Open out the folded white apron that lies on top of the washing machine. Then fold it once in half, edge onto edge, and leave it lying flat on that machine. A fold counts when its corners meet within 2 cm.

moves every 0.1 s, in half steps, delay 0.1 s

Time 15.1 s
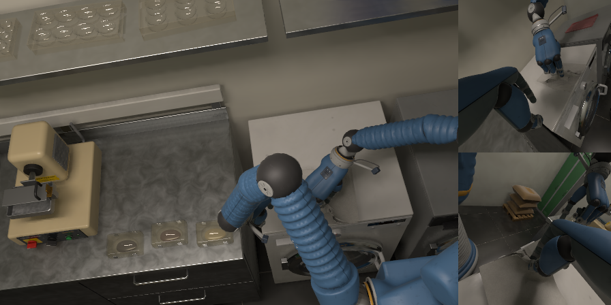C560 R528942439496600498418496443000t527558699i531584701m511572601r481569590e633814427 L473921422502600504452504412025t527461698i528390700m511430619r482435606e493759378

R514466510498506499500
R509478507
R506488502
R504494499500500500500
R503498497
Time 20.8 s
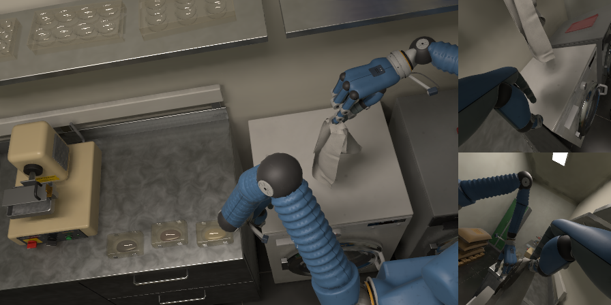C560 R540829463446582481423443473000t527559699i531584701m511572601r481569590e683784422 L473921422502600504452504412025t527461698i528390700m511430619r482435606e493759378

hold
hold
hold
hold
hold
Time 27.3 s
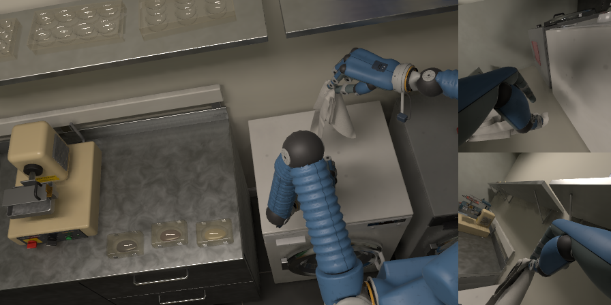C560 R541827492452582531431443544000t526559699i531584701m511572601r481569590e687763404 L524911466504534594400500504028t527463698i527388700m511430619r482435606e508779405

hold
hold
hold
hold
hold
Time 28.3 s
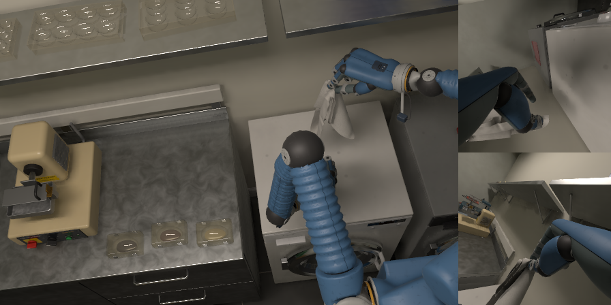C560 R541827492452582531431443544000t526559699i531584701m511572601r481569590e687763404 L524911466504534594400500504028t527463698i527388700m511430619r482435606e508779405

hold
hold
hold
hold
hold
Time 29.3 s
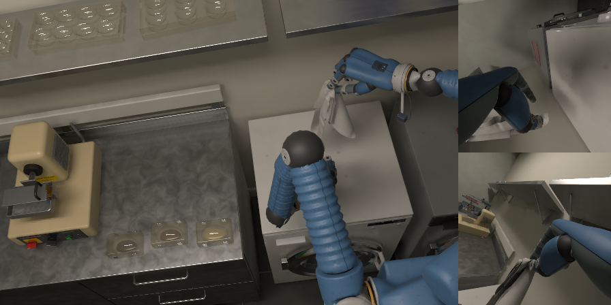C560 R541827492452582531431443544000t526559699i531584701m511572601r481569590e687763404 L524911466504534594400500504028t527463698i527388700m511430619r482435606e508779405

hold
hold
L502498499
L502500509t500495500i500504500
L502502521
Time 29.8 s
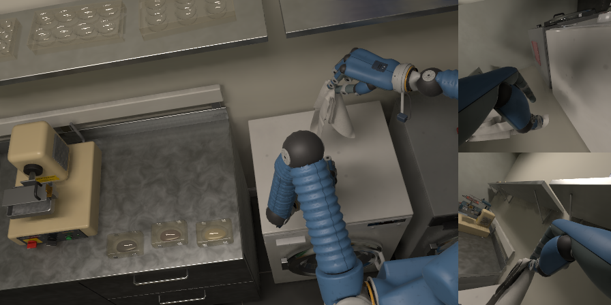C560 R541827492452582531431443544000t526559699i531584701m511572601r481569590e687763404 L524911467504534594400500504027t527462698i527388700m511430619r482435606e508779405

L502506538i500504500
L501508548t500496499i500504499m500500499r500500499
L500510556t500500501i500501500m500500501r500500501
L499510560t500497500i500504500m500500499r500500499
L499510560t500493499i501508499m500500495r500500495
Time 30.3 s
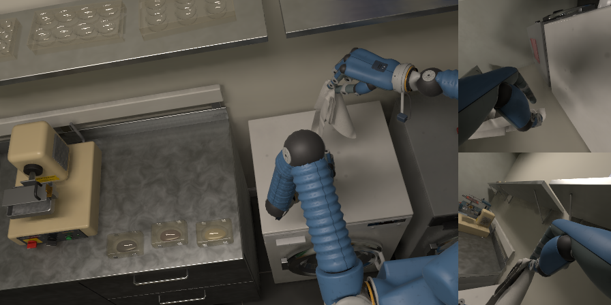C560 R541827493452582531431443544000t526559699i531584701m511572601r481569590e687763404 L523914476504534594400500505020t527457698i528392699m511430619r482435606e509782407

R503496497 L500510556t500501500i500499500m500500501r500500501
L501508546r500500502
L502506536i499495501
L501502519
L502498507
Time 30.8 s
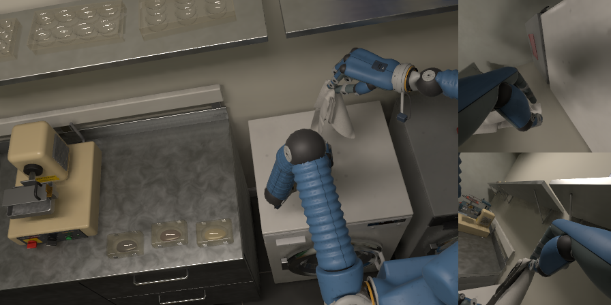C560 R541827493452582531431443544000t526559699i531584701m511572601r481569590e687763404 L523916487504534594400500505021t527458698i528392700m511430620r482435606e510786410

L502496499
hold
hold
hold
hold
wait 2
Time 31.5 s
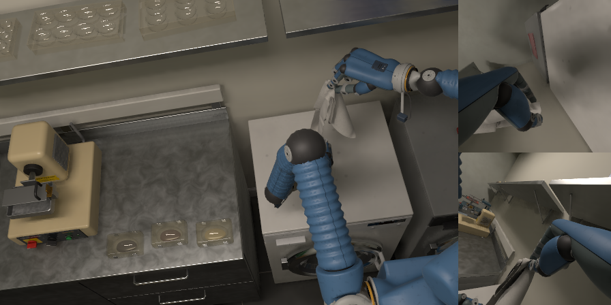C560 R541827493452582531431443544000t526559699i531584701m511572601r481569590e687763404 L523916488504534594400500504021t527458698i528392700m511430620r482435606e510786410

hold
hold
Lt500495500i501505500
Lt500494500
Lt500494500i501505500
Lt500496500i500505500
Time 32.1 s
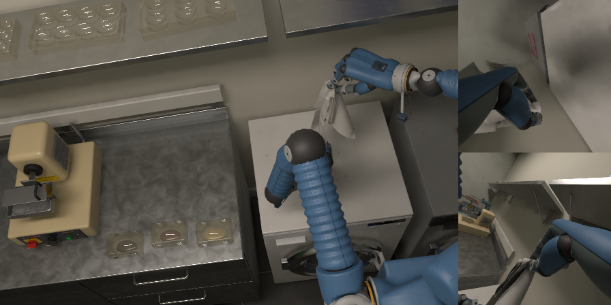C560 R541827492452582531431443544000t526559699i531584701m511572601r481569590e687763404 L523916488504534594400500504014t527453698i529396700m511430620r482435606e510786410

Lt500496500i500505500
Lt500496500i500505500
Lt500496500i501505500
Lt500496500i501505500
Lt499496500i500505500
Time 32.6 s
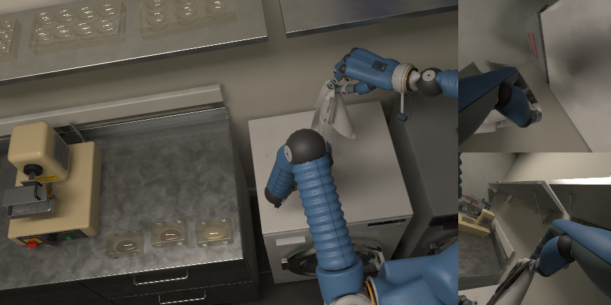C560 R541827492452582531431443544000t526559699i531584701m511572601r481569590e687763404 L523916488504534594400500504004t527447698i529404700m511430620r482435606e510786410

Lt499496500i500505500
Lt499496500i500505500
Lt500495500i501506500
Lt500495500i501506500
Lt500495500i501506500
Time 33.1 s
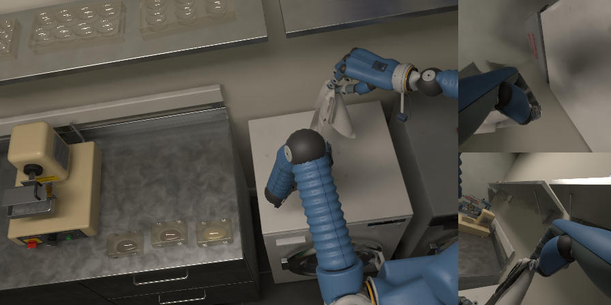C560 R541827492452582531431443544000t526559699i531584701m511572601r481569590e687763404 L523916488504534594400500504000t526440698i530412701m511430620r482435606e510786410

Lt500495500i501506499
Lt500494500i501506499
Lt500498499i500503499
Lt501494498i501507498m500500498r500500499
R505498497 L501494498498500499500t501491497i502512497m500501495r500500495
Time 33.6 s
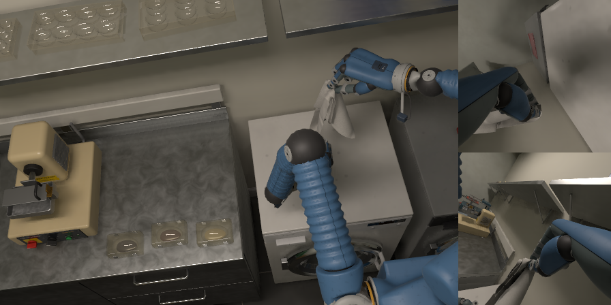C560 R541827492452582531431443544000t526559699i531584701m511572601r481569590e687763404 L523916488504534594400500504000t526439699i530414701m511430620r482435606e510786410

R511508497 L499484498492496498500t501489497i502512497m500501495
R520520495499502498500 L495470496486494498500m500501495r500500495
R531534494497504497500 L491454493476488497500m500500495r500500495
R541544493497506495500 L488440492468486495500m500500495
R548554493495508495500 L484432491463484491500m500500495r500499496
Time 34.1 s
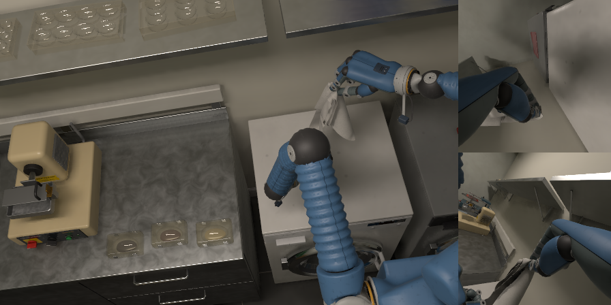C560 R544831492453583531431444546000t526559699i531584701m511572601r481569590e689764404 L521912487501543590400502500000t526438699i531415701m511431612r482435599e513780407

R548558491496508493500 L481428493461484491500m500500495r500499496
R546560492494508492500 L479428494462482489500m500500495r500499496
R544562492494508492500 L479428494462482487500m500500495r500499496
R541564487491508493500 L480428490463482483500m500499497r500499497
R536568483489508495500e506518516 L482428489466480482500m500498498r500498497
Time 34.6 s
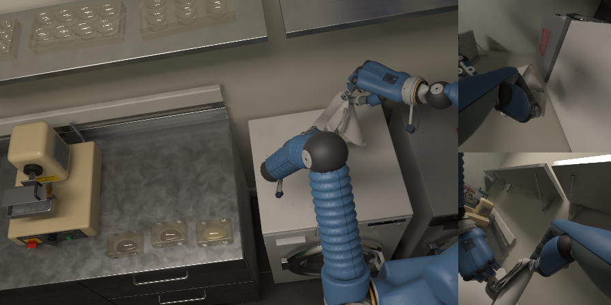C560 R554845491459586531432449552000t526559699i531584701m511572601r481569590e694765405 L517899485495567574401509486000t526438699i531415701m511431604r482434592e521763393

R531570478487508496500e503520520 L484430485466480480500m500498498r500498498
R527572477485508496500e500522521 L486430484469480479500m500498498
R526572474487508496500e496520520 L487432482470480475500
R524574474484508498500e496522520 L485432481470480473500
R526574474486510498500e498524522 L483434480471482471500
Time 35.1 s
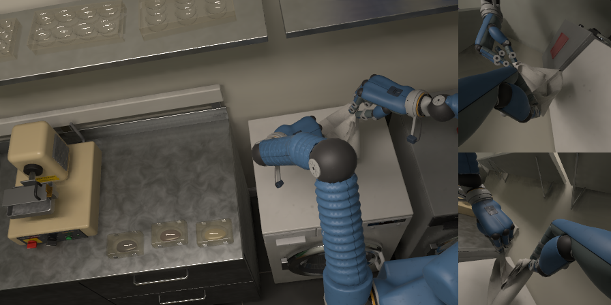C560 R560861487463589525434456561000t526558699i531584701m511572601r481569590e698770408 L513886481499584554407519469000t526438699i531415701m511428601r481431590e524754382

R526572474484510498500e501528525 L482434482473484469500
R526570474486510498500e501528525 L482436482475486470500
R524568476485508500500e501530525 L484440483477488471500
R521560477488508499500e498528522 L486448484480490476500
R518546482490506499500e499524518 L489460487485492479500
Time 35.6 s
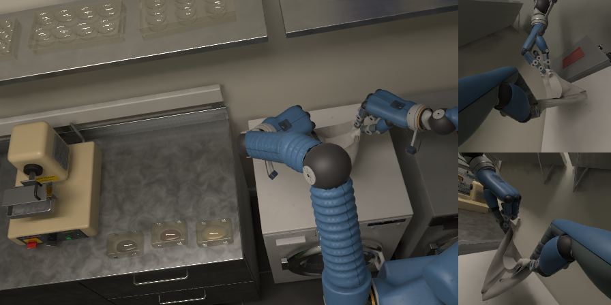C560 R565877481464592518439463570000t526558699i531584701m511572601r481569590e701776413 L509873476513592537417531454000t526438699i531415701m511428601r481431590e520751377

R512526489 L496474491491494487500
hold
R505500497498500499500 L503494497
hold
R503496497
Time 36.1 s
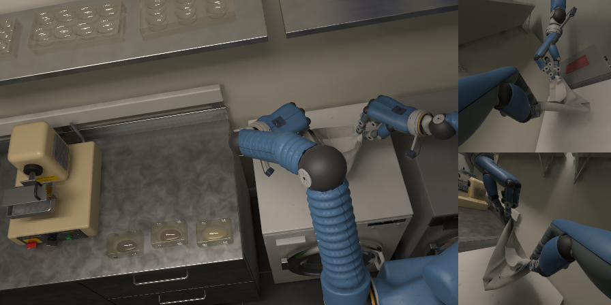C560 R567882480465592515440466573000t526558699i531584701m511572601r481569590e702779415 L508869475519593532421534449000t526438699i531415701m511428601r481431590e518751376

hold
hold
hold
hold
hold
hold
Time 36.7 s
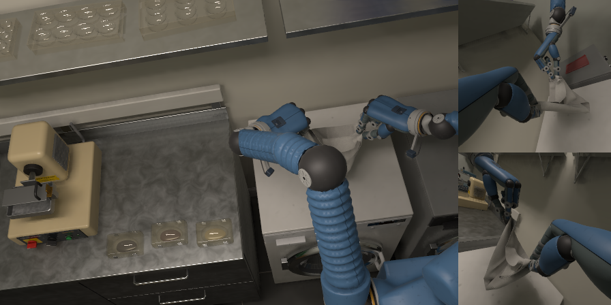C560 R566882480465593515440466573000t526558699i531584701m511572601r481569590e701778415 L508869475519593533421534449000t526438699i531415701m511428601r481431590e518751376

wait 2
Rt501510497i501490497
Rt501501499i500501500m500499505r500498504
Rt500486500i497519501m500497512r500496510
Rt501477500i497527500m500501512r500499511
Rt500478500i497528499m500500510r500499509
Rt500488499m500500504r500499508
Ri499507499m500500503
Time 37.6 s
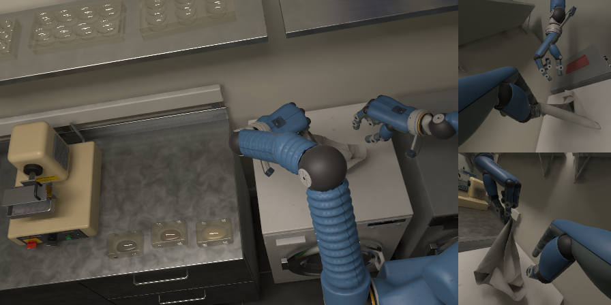C560 R566882480465593515440466573029t527536698i528611700m511571616r482566603e701778415 L508869475519593533421534449000t526438699i531415701m511428601r481431590e518751376

Rm500500503
hold
hold
hold
hold
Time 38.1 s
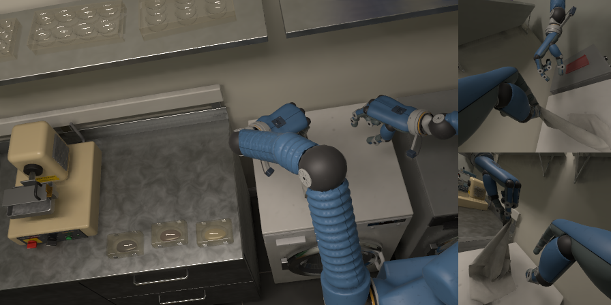C560 R566882480465593515440466573033t527534698i527615700m511570619r482565607e701778415 L508869475519593533421534449000t526438699i531415701m511428601r481431590e518751376

R505498497 L503492497
R512500495496502501500 L502480499495498495500
R521506492491502504500 L501464498489496488500
R532510488486504506500 L499444498480496482500
R541516487483506510500 L497432495476494476500
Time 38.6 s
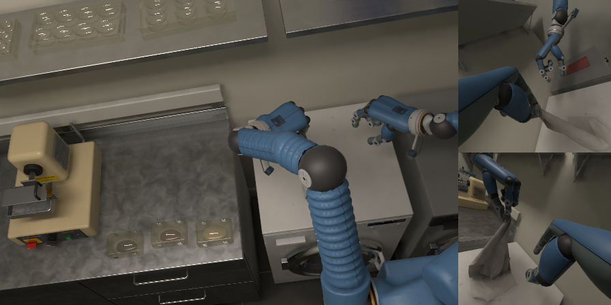C560 R568883479465593513441467574033t527534698i527615700m511570619r482565607e702778414 L508867475522593531422535448000t526438699i531415701m511428601r481431590e517751376

R548518485480508511500 L497422497475494472500
R551522483478510510500 L497418497473492469500
R549522481478508510500 L495418495476494468500
R545522480478508512500 L495416495476494466500
R540526478476510512500 L496414493479494465500
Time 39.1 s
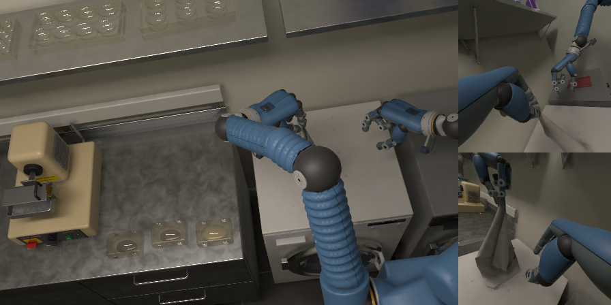C560 R577887476458591502448474581033t527534698i527615700m511570619r482565607e713783414 L508851474539591514432539437000t526439699i531415701m511428601r481431590e514751376

R530534475473512513500 L498408491479494465500
R518542472473514515500 L503402488481496463500
R511548468472516517500 L504398487481496463500
R506552464474516519500e545600532 L506394487484496462500
R504552464474518519500e547612530 L504394485484496462500
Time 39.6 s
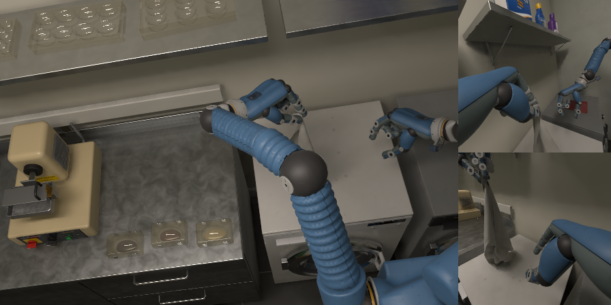C560 R582894470448585490458485590033t526534698i527615700m511570619r482565607e723793415 L509832471561579503445544429000t526439699i531415701m511428601r481431590e506752374

R502552463475518522500e549620526 L504396485488496463500
R502548463476518520500e544618519 L504402485489498466500
R503542470480514519500e534606514 L506416487492498471500
R503530476485512516500 L505434489493500475500
R502518486 L504462493
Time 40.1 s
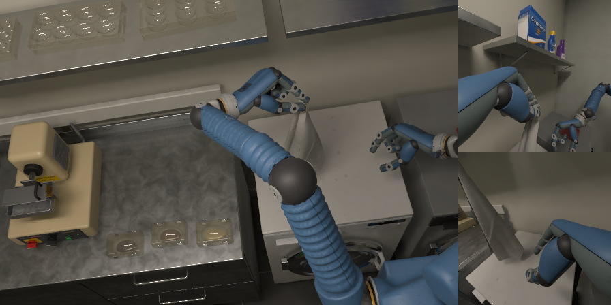C560 R581905463435574483472497596033t526534698i527615700m511570619r482565607e734816419 L510809469579561497459549423000t526439699i531415701m511428601r481431590e499751369

hold
hold
hold
hold
hold
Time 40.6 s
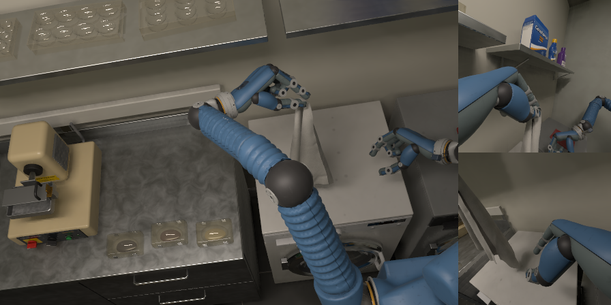C560 R581907461431571483475500597033t526534698i527615700m511570619r482565607e736823420 L510805468583556496462550422000t526439699i531415701m511428601r481431590e498751368

L505496497
L507494496
hold
hold
hold
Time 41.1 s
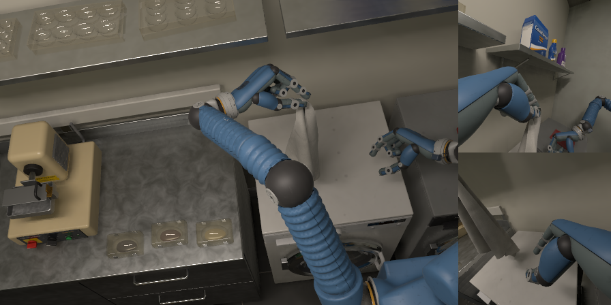C560 R581907461431571483475500597033t526534698i527615700m511570619r482565607e736823420 L511805468583556496462550422000t526439699i531415701m511428601r481431590e498751368

hold
hold
hold
hold
hold
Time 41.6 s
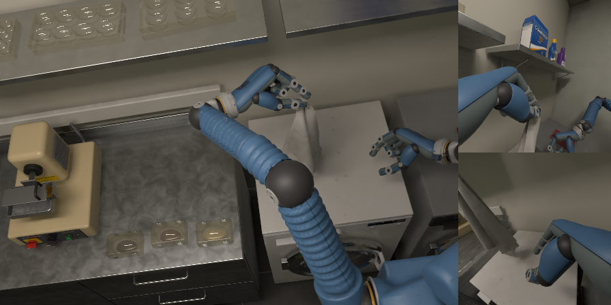C560 R581907461431571483475500597033t526534698i527615700m511570619r482565607e736823420 L511805468583556496462550422000t526439699i531415701m511428601r481431590e498751368

hold
hold
hold
hold
hold
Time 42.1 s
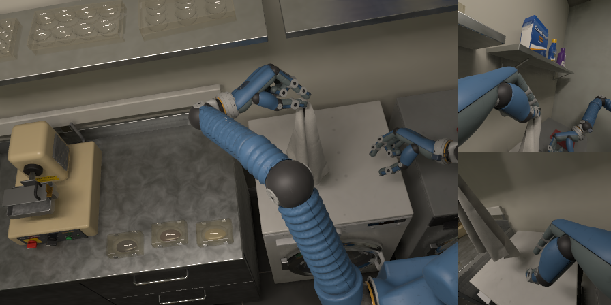C560 R581907461431571483475500597033t526534698i527615700m511570619r482565607e736823420 L511805468583556496462550422000t526439699i531415701m511428601r481431590e498751368

hold
hold
hold
hold
hold
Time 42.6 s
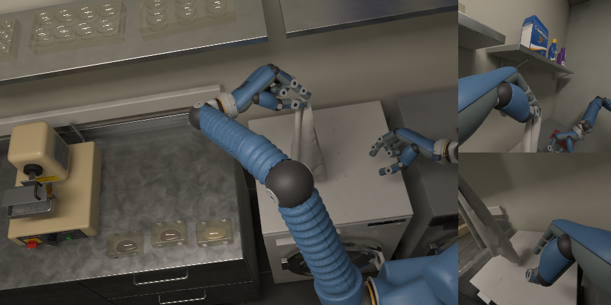C560 R581907461431571483475500597033t526534698i527615700m511570619r482565607e736823420 L511805468583556496462550422000t526439699i531415701m511428601r481431590e498751368

hold
hold
hold
hold
hold
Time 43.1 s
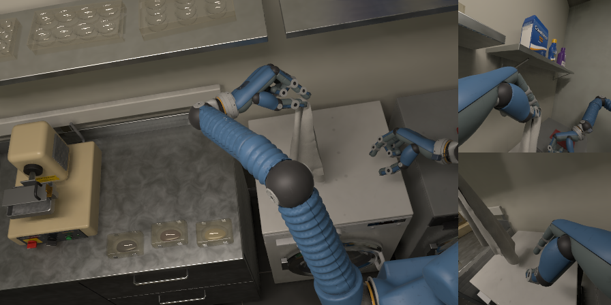C560 R581907461431571483475500597033t526534698i527615700m511570619r482565607e736823420 L511805468583556496462550422000t526439699i531415701m511428601r481431590e498751368

hold
hold
hold
hold
hold
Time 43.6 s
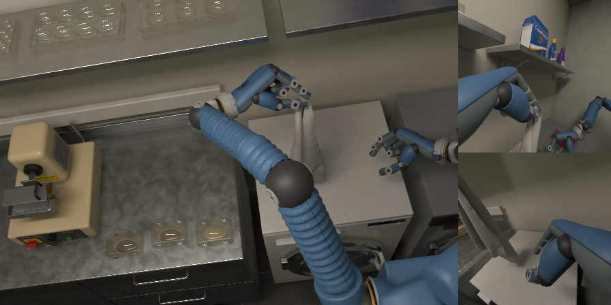C560 R581907461431571483475500597033t526534698i527615700m511570619r482565607e736823420 L511805468583556496462550422000t526439699i531415701m511428601r481431590e498751368

hold
hold
hold
hold
hold
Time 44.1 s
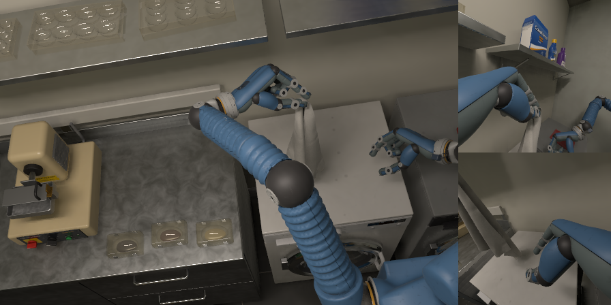C560 R581907461431571483475500597033t526534698i527615700m511570619r482565607e736823420 L511805468583556496462550422000t526439699i531415701m511428601r481431590e498751368

hold
hold
hold
hold
hold
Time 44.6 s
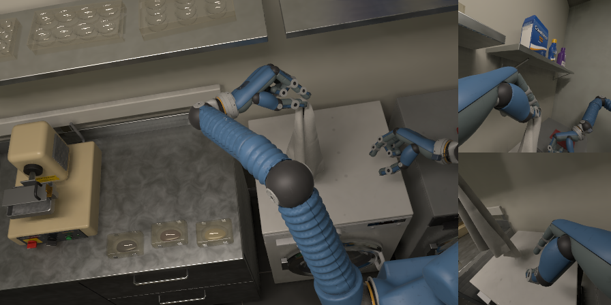C560 R581907461431571483475500597033t526534698i527615700m511570619r482565607e736823420 L511805468583556496462550422000t526439699i531415701m511428601r481431590e498751368

hold
hold
hold
hold
hold
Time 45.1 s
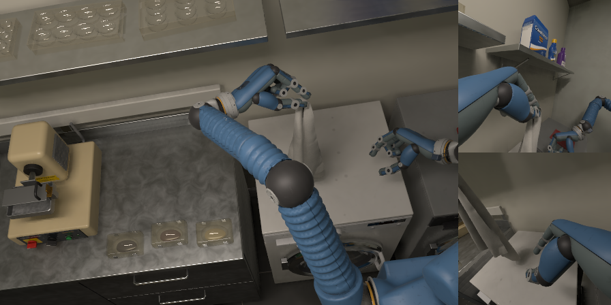C560 R581907461431571483475500597033t526534698i527615700m511570619r482565607e736823420 L511805468583556496462550422000t526439699i531415701m511428601r481431590e498751368

hold
hold
hold
hold
hold
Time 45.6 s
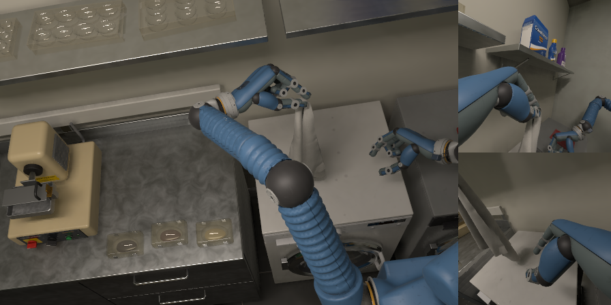C560 R581907461431571483475500597033t526534698i527615700m511570619r482565607e736823420 L511805468583556496462550422000t526439699i531415701m511428601r481431590e498751368

hold
hold
hold
hold
hold
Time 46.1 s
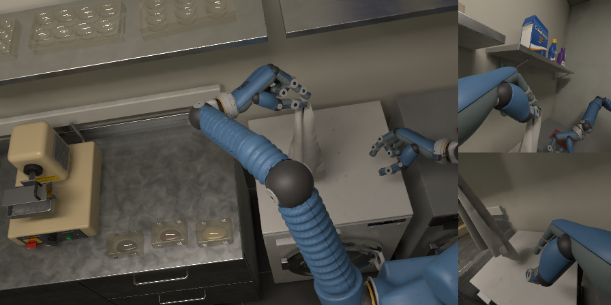C560 R581907461431571483475500597033t526534698i527615700m511570619r482565607e736823420 L511805468583556496462550422000t526439699i531415701m511428601r481431590e498751368

hold
hold
hold
hold
hold
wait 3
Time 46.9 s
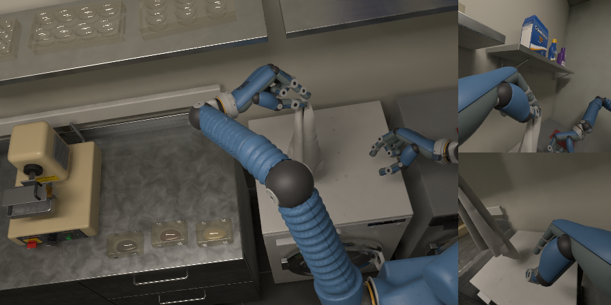C560 R581907461431571483475500597033t526534698i527615700m511570619r482565607e736823420 L511805468583556496462550422000t526439699i531415701m511428601r481431590e498751368

hold
hold
hold
hold
hold
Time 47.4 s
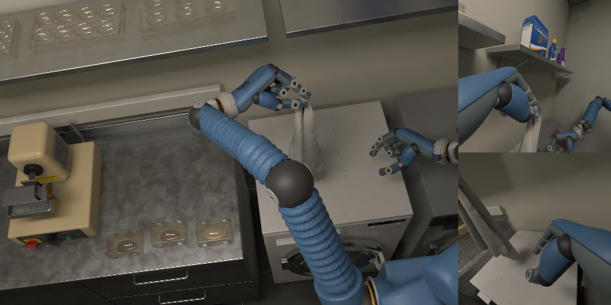C560 R581907461431571483475500597033t526534698i527615700m511570619r482565607e736823420 L511805468583556496462550422000t526439699i531415701m511428601r481431590e498751368

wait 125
R488500505498498506500t500504500i500496500
R474506511496494513500t500505500i500494500
R452512522494488521500t500503500i500497500m500500499r500500498
R439518530492486527500t500502500i500498500m500500501r500500499
R427518535491484533500t500503500i500495500
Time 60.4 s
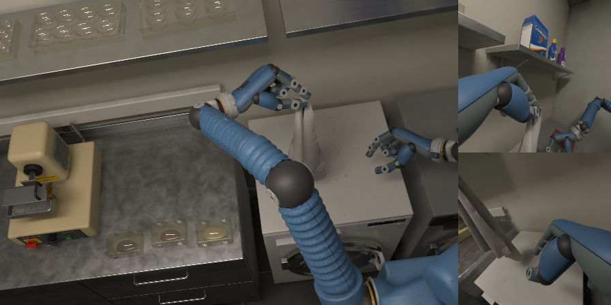C560 R576908462428566479472500596026t527538698i527611700m511570619r482565606e735827422 L511805468583556496462550422000t525439699i531415701m511428601r481431590e498751368

R423520536488486534500r500500501
R421520536488486536500t500503500
R422520534488488536500t500503500i500498500
R422520534488488534500t500499500i500499500
R426520533487490532500t500502499i501496499m500500498r500500498
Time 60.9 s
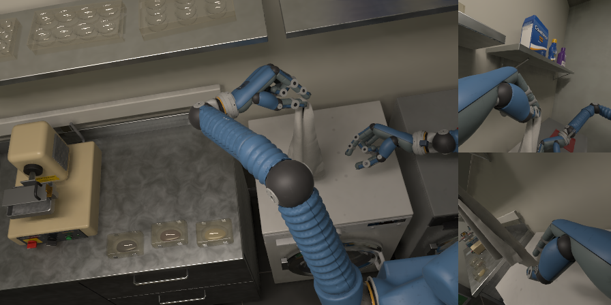C560 R557912470419543460457501590020t527542698i528606700m511570620r482565606e720850431 L511805468583556496462550422000t525439699i531415701m511428601r481431590e498750368

R435516529488492528500t500502500i500499500m499500500r500500501
R450512523490496522500t500502500i500498500m500500499r500500499
R469506512496500515500t500504500i500496500m500500496r500500497
R488500505t500501500i500501500m500500501r500500501
Rr500500502
